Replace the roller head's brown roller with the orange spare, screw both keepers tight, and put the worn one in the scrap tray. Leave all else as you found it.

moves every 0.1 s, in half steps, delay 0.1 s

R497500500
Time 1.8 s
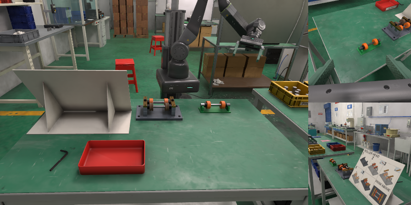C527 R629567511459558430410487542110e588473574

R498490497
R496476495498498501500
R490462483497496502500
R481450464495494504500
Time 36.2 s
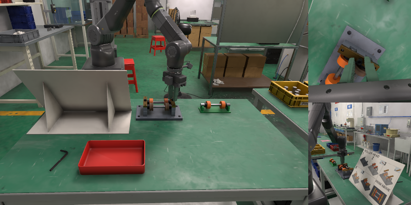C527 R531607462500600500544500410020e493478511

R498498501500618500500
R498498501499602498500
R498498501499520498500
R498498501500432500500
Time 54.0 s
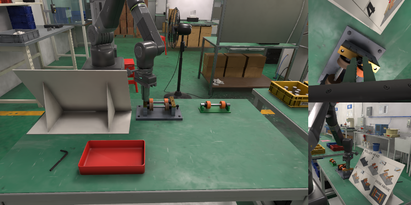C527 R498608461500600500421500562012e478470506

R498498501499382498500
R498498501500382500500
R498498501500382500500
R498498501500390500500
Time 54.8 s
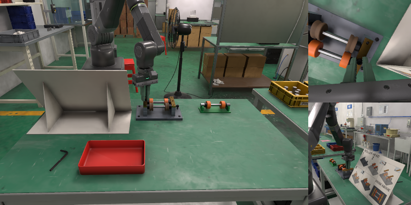C527 R498608461500600500414500449012e478470506

R498498501500508500514
R498498501500550500508
R498498501500594500500
R498498501500614500500
R498498501500616500500
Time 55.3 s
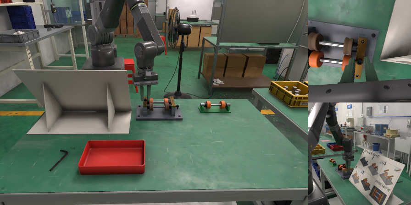C527 R498608461500600500400500494020e478470505

R498498501500618500500
R497498502500618500500
R497498502500618500500
R498498501500618500500
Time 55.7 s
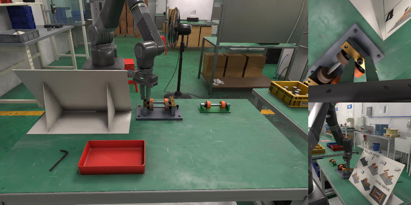C527 R498607461500600500433500574020e478470505

R498500501500618500500
R497500502500618500500
R497498502500618500500
R498498501500618500500
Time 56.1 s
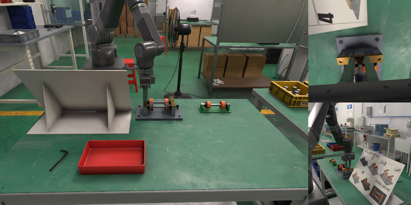C527 R498608461500600500517500599020e478470505

R498498501500616500500
R498498501500616500500
R497498502500618500500
R497498502500618500500
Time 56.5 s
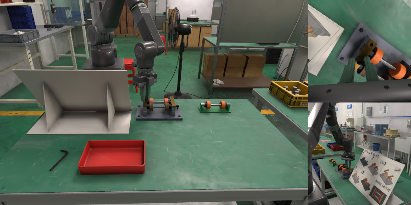C527 R498608461500600500587500549020e478470505

R498498501499618498500
R498498501499618498500
R500498503500618500500
R498498501500618500500
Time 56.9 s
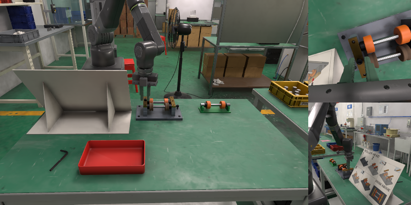C527 R498608461500600500593500462020e478470506

R498498501500618500500
R497498502499618498500
R497498502499618498500
R498498501500618500480
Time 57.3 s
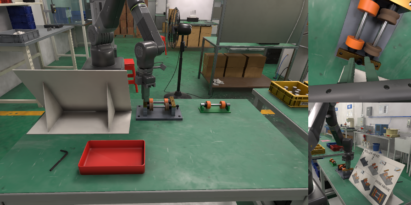C527 R498608461500600500528500404020e478470506

R498498501500618500500
R498498501499600498500
R498498501499518498500
R497498502500430500500
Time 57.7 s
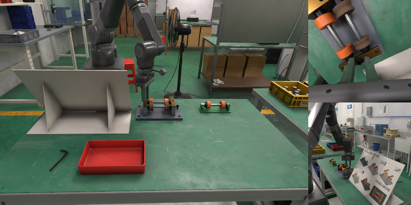C527 R498607461500600500456500410020e478470506

R498498504500390500500
R498498501500382500500
R498498501500382500500
R498498501500382500500
